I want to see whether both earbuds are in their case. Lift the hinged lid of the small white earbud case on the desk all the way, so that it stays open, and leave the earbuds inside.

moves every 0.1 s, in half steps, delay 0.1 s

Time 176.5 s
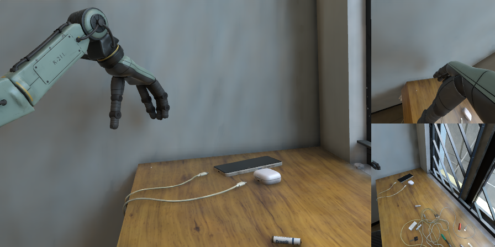C510 R466539498500600500567500574115t519487648i527625649m505626650r484626645e402520411

hold
Rm500498500
Ri497500500m500477498r500488501
Ri495500500m501448482r500451492
Ri493500499m502437455r502431465
Rm502456451r503443438
Rm502482466r504475447
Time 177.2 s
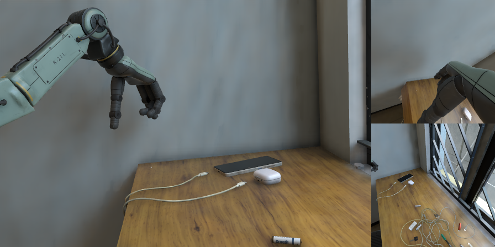C510 R466539498500600500567500574083t519487647i520622650m507557607r486553608e402520411

Rm501496487
Rm500499493r500500492
Ri500501500m500500495
R514502493501502497500t500503501i500497500m500500496
R535504481503508494500t500507501i500493500
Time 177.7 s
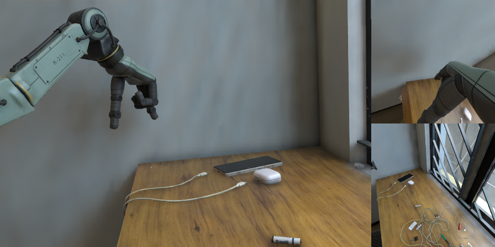C510 R467539497501600500568499574080t520488648i520620650m508553590r487548580e402520411

R558508469507512492500t500510501i500491500
R576510460510516488500t500510500i500491500
R585514456510518485500t500510500i500491500
R587516455510518484500t500510500i500490498
R587518455508518485500t500510500i500489492
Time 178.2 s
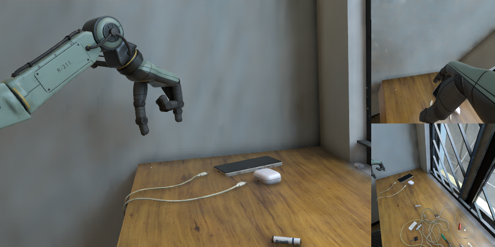C510 R488542487512599508577486562055t520504649i520604649m508553590r487548580e399520409

R584518454510518484500t500510495i501490487
R584522454510518484500t500511488i502491484
R585524456510518484500t501509484i501497492
R586526457507520487500t501506487i501497494
R586528457503520494500t501505491i500497497
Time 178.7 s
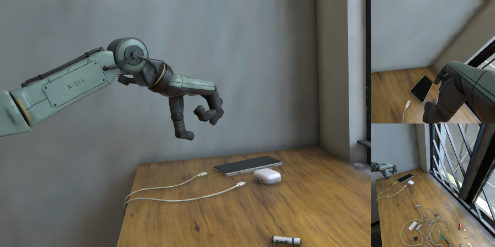C510 R512548475525596513584472547032t521520633i522590632m508553590r487548580e400520410

R587532459500518500500t500502499i500499500
R586536462497518508500t501508498i501494498m500500497r500500497
R580540467495516512500t501501499i500499500m500499500r499500500
R572542474492508515500t501503497i501497498m500499500r499500500
R554542483492502515500t500498500i500502501m500500502r500500501
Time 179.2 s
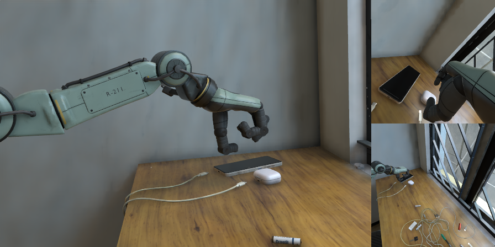C510 R535559464518598507591481535024t522526629i522586630m508552589r486548579e418518416

R537538492493500513500t500499500
R519526497496500509500
R506510499
hold
hold
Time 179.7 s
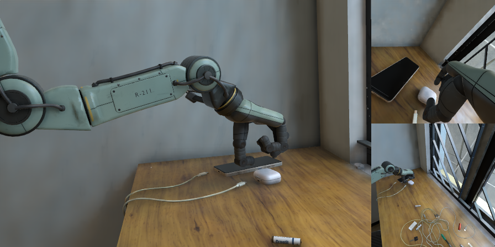C510 R539565463511599504593488536026t522525629i522587631m508552590r486548579e425516418

R500500500
R504510498
R506522495499500503500
R503526494
R501522497
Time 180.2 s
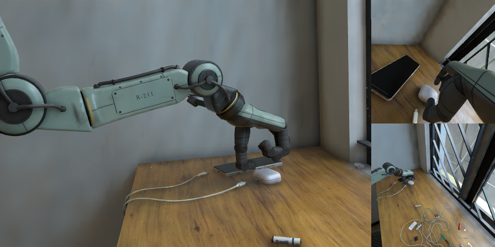C510 R540569462510599504593489536026t522525629i522587631m508552590r487548579e426516418

R500518500
R500514500
R500510500
R500506500
hold
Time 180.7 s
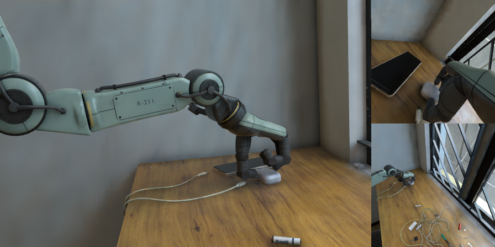C510 R540572462510599504593489536026t522525629i523587630m508552590r487548579e426516418

R500502500
Ri499501500
hold
Rt500502500i500499500
Rt500505500i500496500
hold
Rt500504500i501496501
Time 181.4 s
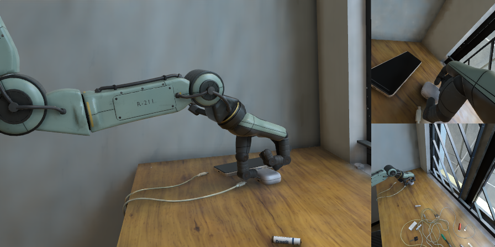C510 R540572462510599504593489536022t522528629i522585630m508552590r487548579e426516418

Rt500500499i500499500m500500499
Rt500504498i501495498m500500497r500500498
Rt501508497i502491496m500499496r500500496
Rt501510497i502489496m500500496
Rt501511497m500500496r500500497
Ri501488496m500500496r500500497
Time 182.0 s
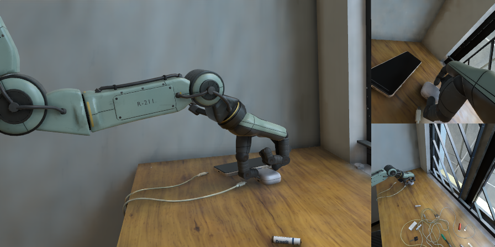C510 R540572462510599504593489536021t522528628i523585630m508552585r487548575e427516418

Rm500500496r500500497
Rm500500496r500501497
Rm500500496r500501497
hold
R497508499m500501497r500501497
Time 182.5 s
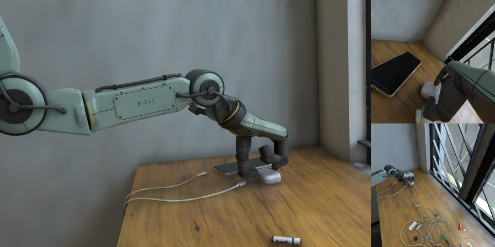C510 R540572462510599504593489536021t522528628i522585630m508552578r487549570e427516418

R495516498499500503500
R492520497498500505500
R489522497496500509500m500501499r500502499
R489522497494500514500
R488520495492500520500
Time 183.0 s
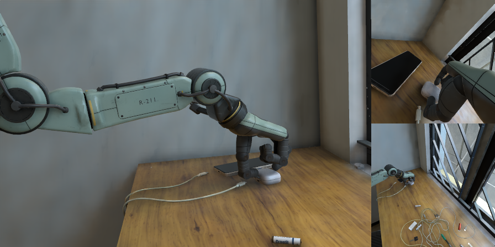C510 R540572462506600503593494536022t523529628i523586629m508554576r486552567e429515419

R487518496490500523500
R487518496489500526500
R489516497489500526500
R492516497488500529500i501489499
R495514498487498532500
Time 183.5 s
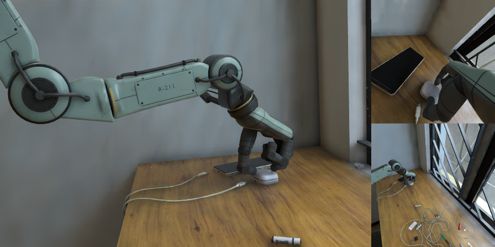C510 R539572462486599495592515535023t523527630i523584627m508554576r486552567e439511423

R497510499485498532500
R500506500486500530500i501491501
R501502502489500526500
R498504501493500517500
Rt500513494
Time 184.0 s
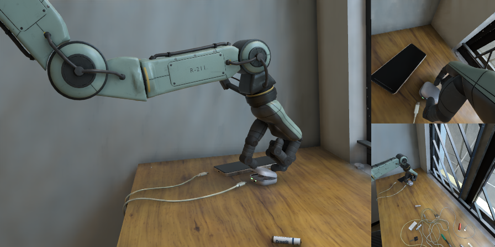C510 R539570462466593487587537534023t523527630i523583629m508554576r486552567e452504427

R495508498
hold
hold
R497506499498500501500t500509497i501493499
R498504501500502500500t500503499i500498500
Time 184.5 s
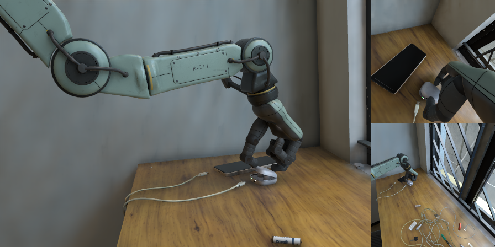C510 R539570462465593487587537533022t523527630i523583629m508554576r486552567e453503427

R500502500t500499500i500500499
R500500500500500500500i500501500
R501498502t500499500
R501496502501500497500t500498500i500502500
R498496501503498489500t499497500i499504500m500499503r500499502
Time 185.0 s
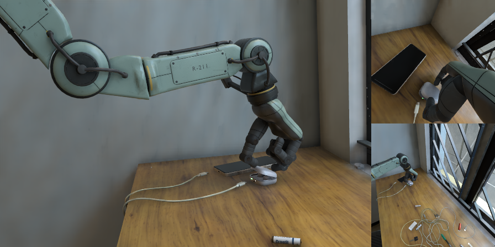C510 R539569462465593488587537533024t523526630i523584629m508554576r486552567e453504427

R496498502507498478500t498494503i498507504m500499507r500497507
R494498501510500472500t495492509i498508509m500500507r500497508
R493498499513500468500t495492512i498505511m500500507r500498508
R492502497514500466500t497496508i499502507m500500506r500499505
R491504496514500466500t500498503i499504505m500499505r500500503
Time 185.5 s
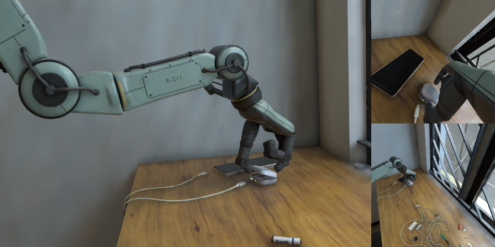C510 R539569462492600497593509536039t518515641i520594641m508553586r487548578e436513422

R494502497513500468500
R497496499511500469500m500500502r500500501
R503494501510500472500t501500500
R506494503511500474500
R508492503511500474500
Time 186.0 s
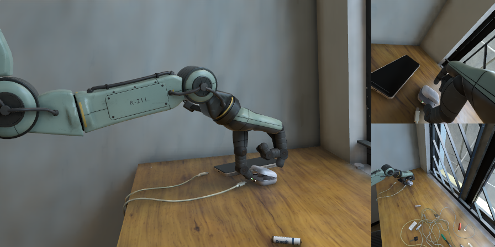C510 R540568463520598508591479535041t519515642i519598643m508553590r487548579e421517417

R503490501509500475500
R500486500509500475500
R500484500509500475500
R507482501
R514482506502500495500
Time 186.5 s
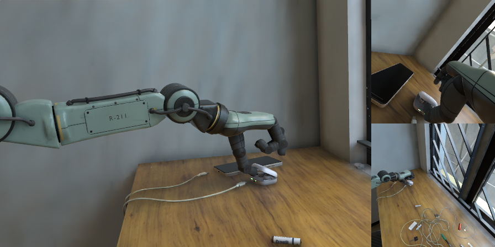C510 R542563463539591515585458533041t520515642i519598644m508553590r487548579e414519414

R520482508
R518484509
R518484509
R520484508
R523486509
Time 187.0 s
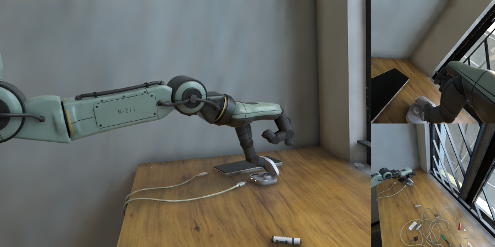C510 R547559465540590515584457533041t520515642i519598644m508553590r487548579e418518416

R523492509
R523496509
R523496509
R523500509
R523502509
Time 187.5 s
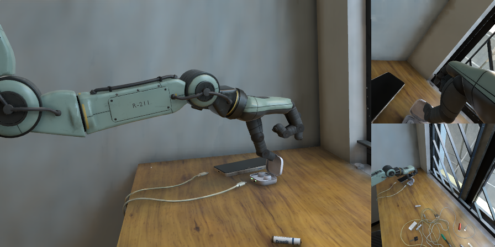C510 R553557468540590515584457533041t520515642i519598644m508553590r487548579e424517418

R514502506
hold
hold
R497500499
hold
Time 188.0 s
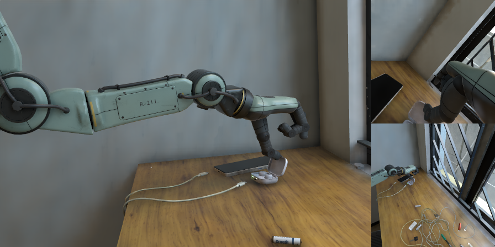C510 R556557469540590515584457533041t520515642i519598644m508553590r487548579e427516419

hold
hold
R492494497t500497505i500503506
R483486493t497495506i500506506
R474470489t500492505i500506504
R466454486t500491502i500510501
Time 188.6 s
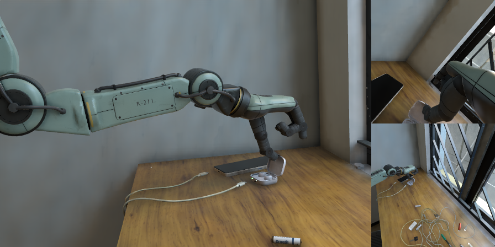C510 R553555468540590515584457533048t518510647i519603649m508553590r487548579e424517418

R461438486t501490501i500510500
R460426485t503492500i500507500
R462420484t500496500
R463422485t500498500
R468432487
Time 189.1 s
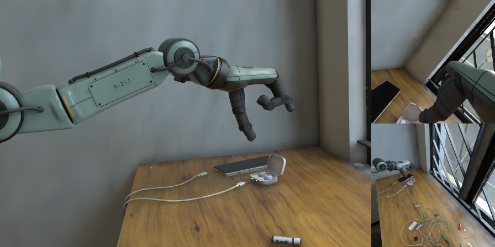C510 R542536463540590515584457533066t520499648i519614650m508553590r487548579e416518415

R475450491
R487472496
hold
hold
R500500500
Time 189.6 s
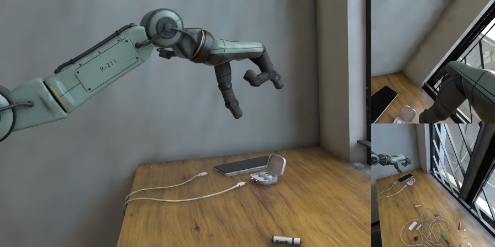C510 R538527462540590515584457533066t520498648i519614650m508553590r487548579e414519414

hold
hold
hold
hold
hold
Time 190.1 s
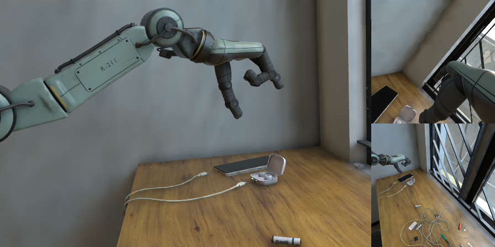C510 R538527462540590515584457533066t520498648i519614650m508553590r487548579e414519414

hold
hold
hold
hold
hold
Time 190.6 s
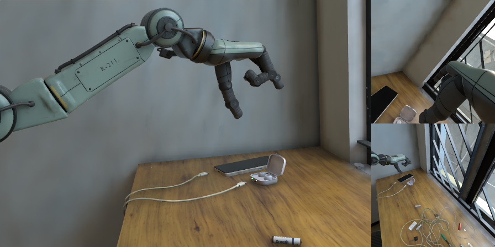C510 R538527462540590515584457533066t520498648i519614650m508553590r487548579e414519414

done
